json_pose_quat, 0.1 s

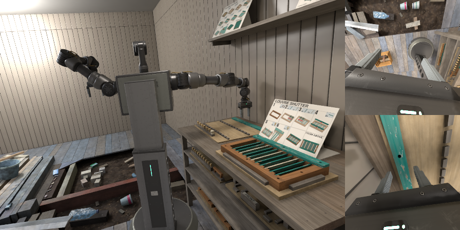R 373 -776 84, 0 1 -100, -28 96 1, 58. L 336 492 398, 0 0 -100, 0 -100 0, 110. Base. Camera -1311 -255 560, 97 7 -24, 4 -99 -11
{"right": {"position": [0.373, -0.776, 0.084], "rotation": [0.001, -0.143, 0.990, 0.005], "gripper": 0.058}, "left": {"position": [0.336, 0.492, 0.398], "rotation": [0.000, 1.000, 0.000, 0.000], "gripper": 0.110}, "base": [0.000, 0.000, 0.000]}

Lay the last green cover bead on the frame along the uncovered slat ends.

{"right": {"position": [0.375, -0.780, 0.059], "rotation": [0.000, -0.141, 0.990, 0.001]}, "left": {"position": [0.335, 0.492, 0.398]}}
